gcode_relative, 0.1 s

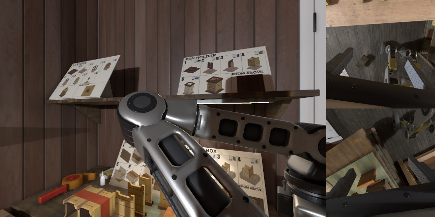R 57 -409 232, 0 0 -100, 0 100 0, 110. L 330 299 238, 0 0 -100, 0 -100 0, 110. Base. Head -50 0. Camera 97 -69 497, 64 -77 0, -77 -64 0

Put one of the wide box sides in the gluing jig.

M100 (base) 9.1 0.0 -3.1
